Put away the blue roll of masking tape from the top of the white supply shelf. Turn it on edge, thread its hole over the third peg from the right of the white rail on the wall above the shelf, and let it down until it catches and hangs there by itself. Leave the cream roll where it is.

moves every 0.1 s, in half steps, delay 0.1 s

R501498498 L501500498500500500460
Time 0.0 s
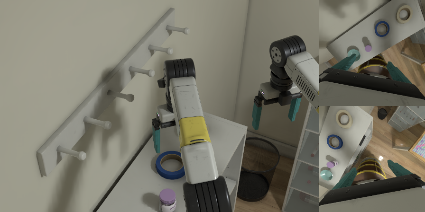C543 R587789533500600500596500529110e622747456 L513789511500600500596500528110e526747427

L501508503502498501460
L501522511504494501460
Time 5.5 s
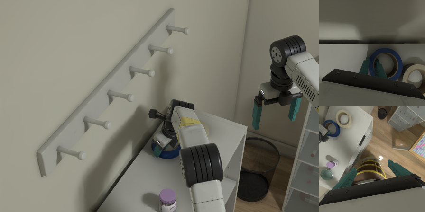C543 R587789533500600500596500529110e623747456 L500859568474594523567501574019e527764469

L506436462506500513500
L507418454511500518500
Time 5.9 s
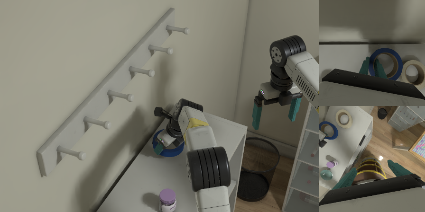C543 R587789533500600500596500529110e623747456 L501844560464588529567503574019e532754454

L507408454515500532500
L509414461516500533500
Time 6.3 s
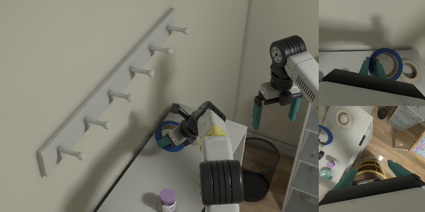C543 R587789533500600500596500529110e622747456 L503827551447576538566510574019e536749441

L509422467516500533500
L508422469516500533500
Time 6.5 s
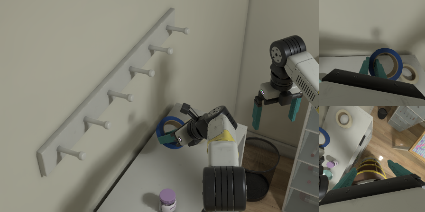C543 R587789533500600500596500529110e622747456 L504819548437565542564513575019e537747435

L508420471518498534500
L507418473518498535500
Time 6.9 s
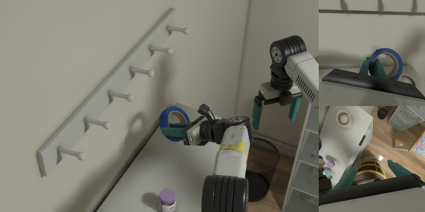C543 R587789533500600500596500529110e622747456 L506799541422538550560520578019e536745426

L504420480518500534500
L504422480518500534500
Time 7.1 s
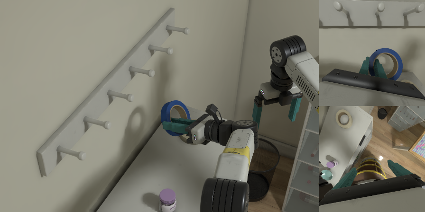C543 R587789533500600500596500529110e622747456 L506790539418525552557522579019e535745424

L503422484518500534500
L503422486518498535500
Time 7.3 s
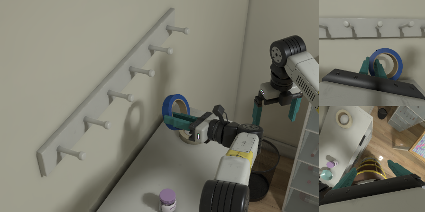C543 R587789533500600500596500529110e622747456 L507781537416511554555524580019e535745422

L504420489518498534500
L507420492516500533500
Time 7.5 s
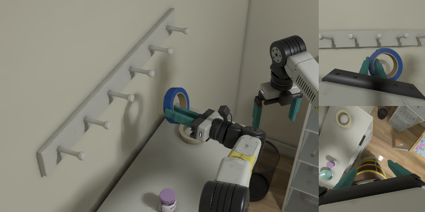C543 R587789533500600500596500529110e622747456 L507775536416499554552525582019e535745422

L507426492515500530500
L504436493514500528500
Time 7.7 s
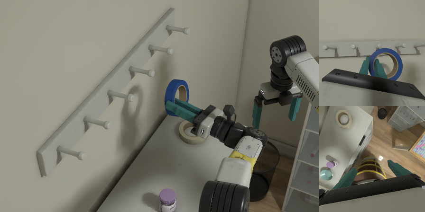C543 R587789533500600500596500529110e622747456 L508764535417483553548526584019e535745422

L502452494511500523500
L501470496508500515500
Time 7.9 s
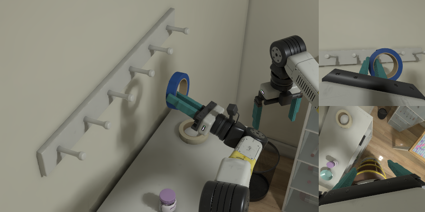C543 R587789533500600500596500529110e622747456 L508758535419472552545527585019e535745423

L501484496
hold
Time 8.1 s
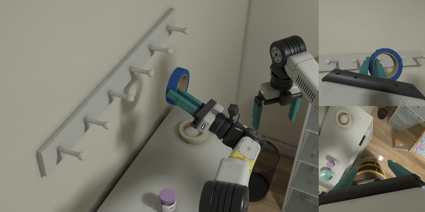C543 R587789533500600500596500529110e622747456 L509756535420468551544527586019e535745423

L501498496502500501500
hold
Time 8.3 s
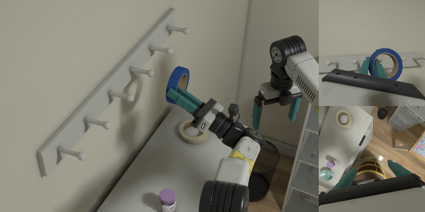C543 R587789533500600500596500529110e622747456 L509755535420467551544527586019e535745423

hold
L483498507
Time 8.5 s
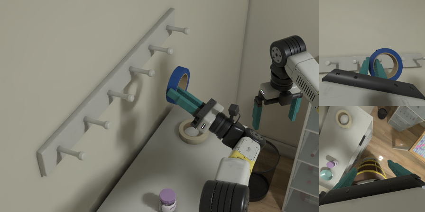C543 R587789533500600500596500529110e622747456 L509755535421467551544526586019e535745423

L465498518
L447498527
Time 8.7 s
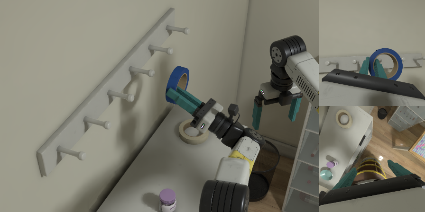C543 R587789533500600500596500529110e622747456 L507755535420467551544526586019e535745424

L437498530
L437500530
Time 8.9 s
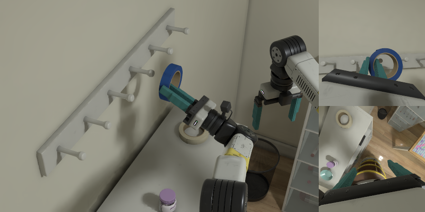C543 R587789533500600500596500529110e622747456 L500755540420467551544526586019e535746426

L444502530
L445502526
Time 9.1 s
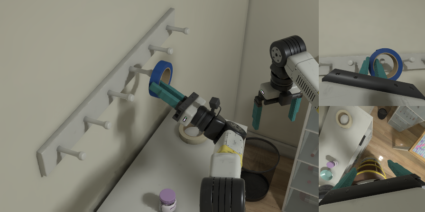C543 R587789533500600500596500529110e622747456 L493755543420467551544526586019e535746429

L448500523
L453504522
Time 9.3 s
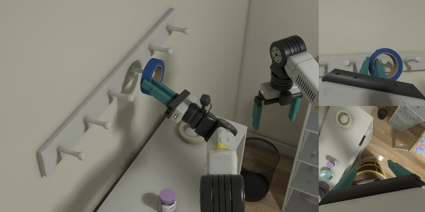C543 R587789533500600500596500529110e622747456 L487756547420467551544526586019e534746431

L460510520
L473516510
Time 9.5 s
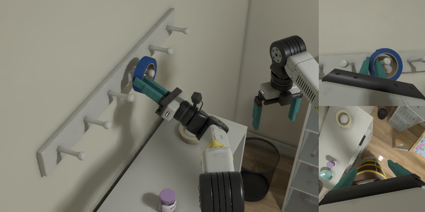C543 R587789533500600500596500529110e622747456 L482756549420467551544526586019e534747434

L491520503
L499514497
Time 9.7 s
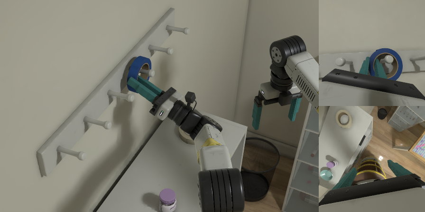C543 R587789533500600500596500529110e622747456 L480759551421467551544526586019e534747435

hold
hold
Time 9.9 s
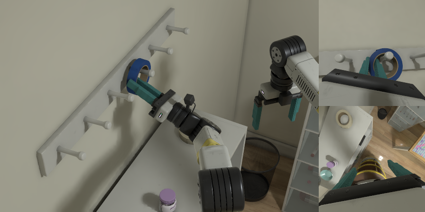C543 R587789533500600500596500529110e622747456 L479760551421467551544527586019e534747435

hold
hold
L501502498
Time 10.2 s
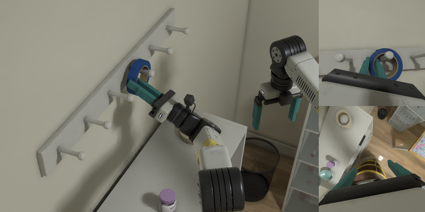C543 R587789533500600500596500529110e622747456 L479760551421467551544526586019e534747435

L501504496
L501504496
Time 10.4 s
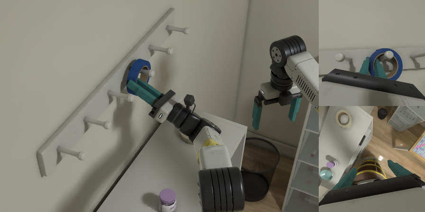C543 R587789533500600500596500529110e622747456 L480761551421467551544526586019e535747435

L501502496
L501504498
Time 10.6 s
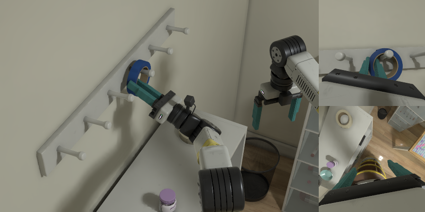C543 R587789533500600500596500529110e622747456 L480761551421467551544526586019e535747436

L501504498
L501498498
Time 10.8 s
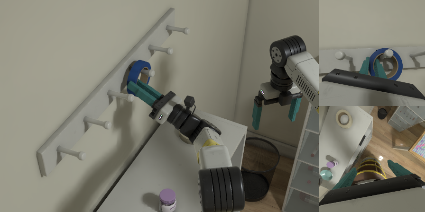C543 R587789533500600500596500529110e622747456 L480761551421467551544526586019e535748436

hold
hold
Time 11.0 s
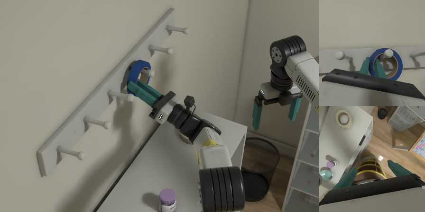C543 R587789533500600500596500529110e622747456 L480761551420467551544526586019e535748436

hold
hold
hold
L501498496500500500523
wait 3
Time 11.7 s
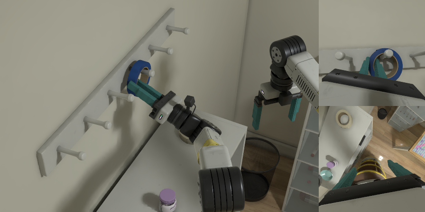C543 R587789533500600500596500529110e622747456 L480761551420467551544527586019e535748436

hold
hold
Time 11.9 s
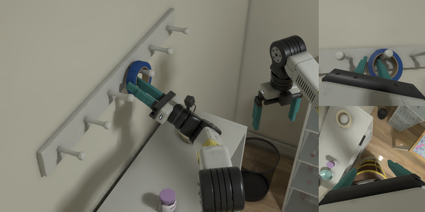C543 R587789533500600500596500529110e622747456 L480761551421467551544526586042e535748436

hold
L507502492
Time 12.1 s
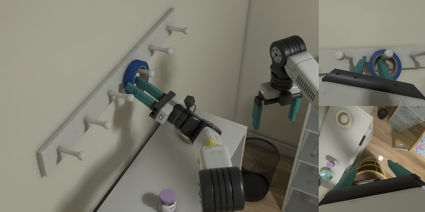C543 R587789533500600500596500529110e622747456 L480761551421467551544526586042e535748436

L520504484
L530504478
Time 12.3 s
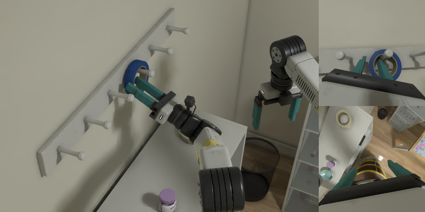C543 R587789533500600500596500529110e622747456 L481762550421467551544527586042e535747435

L536504474
L546506469
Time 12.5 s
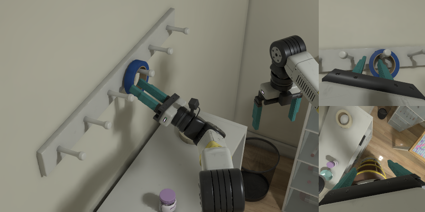C543 R587789533500600500596500529110e622747456 L484762548421467551544527586042e535747433

L557508462
L560510459
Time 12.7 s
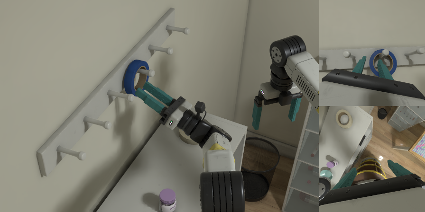C543 R587789533500600500596500529110e622747456 L490763544421467551544527586042e535746430

L557512462
L546510471
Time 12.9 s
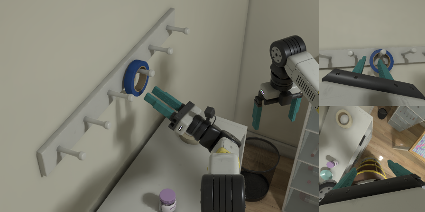C543 R587789533500600500596500529110e622747456 L497765540421467551544527586042e535746428

L532504479
L515500486
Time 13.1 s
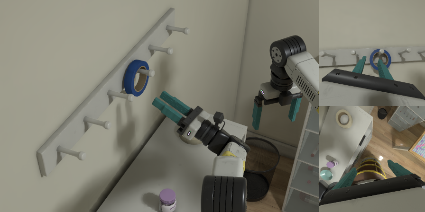C543 R587789533500600500596500529110e622747456 L501766537421467551544527586042e536746428

L505500491
hold
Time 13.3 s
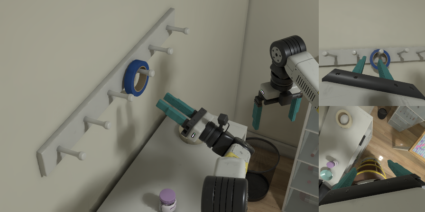C543 R587789533500600500596500529110e622747456 L503766536421467551544527586042e536746427

hold
hold
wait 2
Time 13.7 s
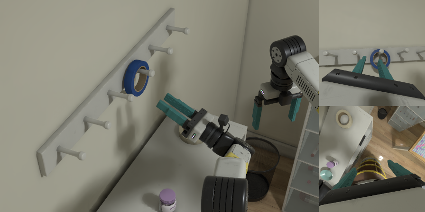C543 R587789533500600500596500529110e622747456 L503766536420467551544526586042e536746427

hold
L501498498
hold
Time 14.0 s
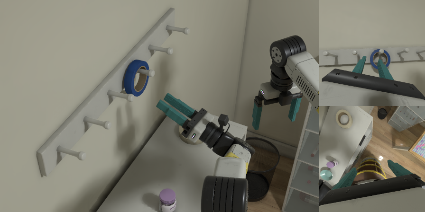C543 R587789533500600500596500529110e622747456 L503766536420467551544526586042e536746427

hold
hold
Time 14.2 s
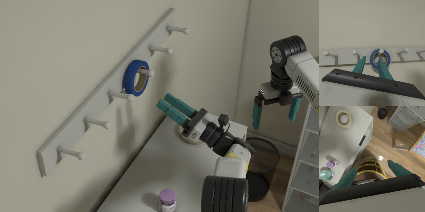C543 R587789533500600500596500529110e622747456 L503766536420467551544526586042e536746427

hold
hold
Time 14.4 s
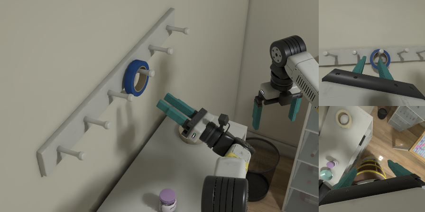C543 R587789533500600500596500529110e622747456 L503766536420467551544526586042e536746427

hold
hold
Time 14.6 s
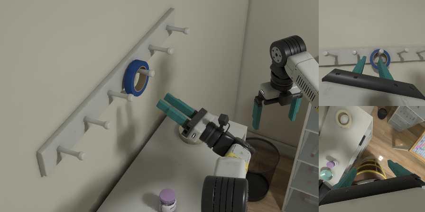C543 R587789533500600500596500529110e622747456 L503766536420467551544526586042e536746427

hold
